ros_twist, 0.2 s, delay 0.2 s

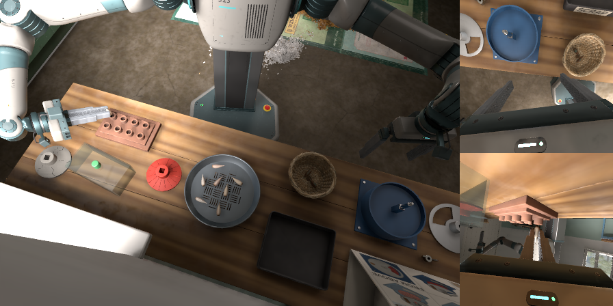R 371 -448 70, -47 82 -32, -87 -50 0, 11. L 521 432 159, 0 0 -100, 0 -100 0, 128. Base. Camera 847 -25 851, -40 1 -91, -4 100 2

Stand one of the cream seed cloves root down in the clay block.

right_twist: {linear: {x: 0.001, y: 0.001, z: -0.017}, angular: {x: 0.00, y: 0.00, z: 0.00}}
right_gripper: {position: 0.008}
left_twist: {linear: {x: 0.000, y: 0.000, z: 0.000}, angular: {x: 0.00, y: 0.00, z: 0.00}}
left_gripper: {position: 0.128}
cmd_vel: {linear: {x: 0.000, y: 0.000}, angular: {z: 0.00}}
